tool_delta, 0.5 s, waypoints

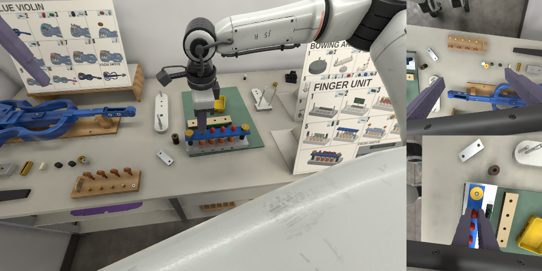R -5 388 324, 0 100 0, -13 0 99, 14. L -357 162 227, 0 100 0, -93 0 -37, 128. Base. Head -22 53. Camera 508, 0 80 60, 100 0 0

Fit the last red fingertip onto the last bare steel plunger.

R499500508500500499495 L500500500 B500500500
